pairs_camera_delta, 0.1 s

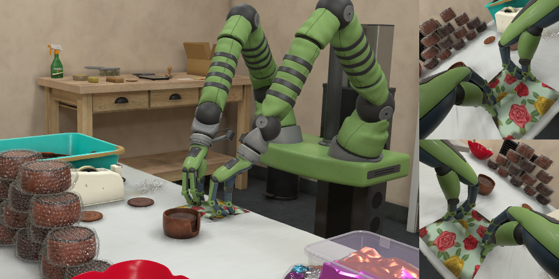R -30 171 1668, 9 98 20, -55 21 -81, 11, tips 14 25 146, 23 52 144, 6 51 144. L 46 190 1582, 0 96 30, 91 -12 40, 10, tips 15 -25 146, 23 -50 144, 6 -50 144. Camera 502, 3 -98 -19

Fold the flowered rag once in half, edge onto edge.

R: position x=+0 y=+2 z=+1 grip=-9 thumb thumb_x=+0 thumb_y=+5 thumb_z=+0 index index_x=+0 index_y=-5 index_z=+0 middle middle_x=+0 middle_y=-5 middle_z=+0 | L: position x=+0 y=+2 z=+0 grip=-9 thumb thumb_x=+0 thumb_y=-4 thumb_z=+0 index index_x=+0 index_y=+6 index_z=+0 middle middle_x=+0 middle_y=+5 middle_z=+0
